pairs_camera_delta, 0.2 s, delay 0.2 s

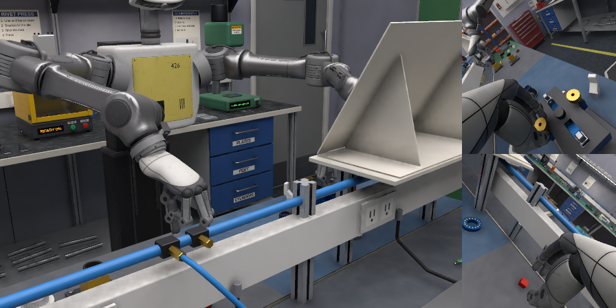R -80 136 839, 2 96 28, 84 14 -53, 32, tips 15 26 134, 26 75 136, 7 75 136, -11 43 71. L 266 80 1209, 2 96 27, 88 -15 46, 17, tips 16 -34 134, 26 -68 135, 7 -67 135, -11 -47 60. Camera 501, -2 -96 -27

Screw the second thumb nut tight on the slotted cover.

R: position x=-1 y=+0 z=+0 grip=+1 thumb thumb_x=+0 thumb_y=+0 thumb_z=+0 middle middle_x=+0 middle_y=+0 middle_z=+0 ring ring_x=+0 ring_y=+0 ring_z=+0 | L: position x=+0 y=+0 z=-1 rotation rx=-0.1 ry=-9.4 rz=-2.6 grip=+3 thumb thumb_x=+0 thumb_y=+1 thumb_z=+0 index index_x=+0 index_y=-2 index_z=+0 middle middle_x=+0 middle_y=-2 middle_z=+0 ring ring_x=+0 ring_y=+0 ring_z=+0
